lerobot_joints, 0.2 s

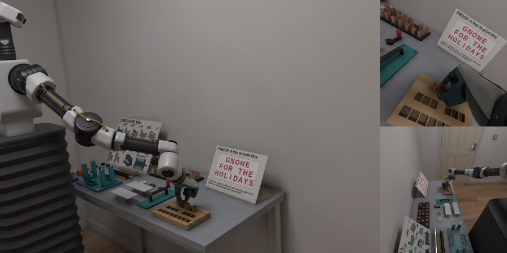R joints 14 52 41 92 -56 -54, 359 -614 49, -1 21 -98, 100 3 0, 5, tips 16 33 124, 16 60 125, 7 45 63, -10 43 56, -22 42 51. Torso joints 461. Base. Camera -437 -1559 595, 66 72 -20, 72 -68 -8
{"j1.pos": 13.8, "j2.pos": 52.0, "j3.pos": 41.2, "j4.pos": 91.7, "j5.pos": -55.7, "j6.pos": -53.6, "grip.pos": 5, "thumb_x.pos": 16.0, "thumb_y.pos": 32.9, "thumb_z.pos": 124.0, "index_x.pos": 16.2, "index_y.pos": 60.2, "index_z.pos": 125.1, "middle_x.pos": 6.5, "middle_y.pos": 44.9, "middle_z.pos": 62.9, "ring_x.pos": -9.9, "ring_y.pos": 43.1, "ring_z.pos": 55.6, "little_x.pos": -21.7, "little_y.pos": 41.6, "little_z.pos": 51.1, "t1.pos": 461.1, "forward.pos": 0.0, "left.pos": 0.0, "turn_left.pos": 0.0}

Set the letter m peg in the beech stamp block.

{"j1.pos": 16.5, "j2.pos": 51.0, "j3.pos": 37.2, "j4.pos": 91.0, "j5.pos": -56.2, "j6.pos": -56.5, "grip.pos": 0, "thumb_x.pos": 17.0, "thumb_y.pos": 45.9, "thumb_z.pos": 120.0, "index_x.pos": 17.2, "index_y.pos": 48.2, "index_z.pos": 121.1, "middle_x.pos": 6.5, "middle_y.pos": 44.9, "middle_z.pos": 62.8, "ring_x.pos": -10.1, "ring_y.pos": 43.0, "ring_z.pos": 55.6, "little_x.pos": -21.2, "little_y.pos": 41.2, "little_z.pos": 51.5, "t1.pos": 461.1, "forward.pos": 0.0, "left.pos": 0.2, "turn_left.pos": 0.0}
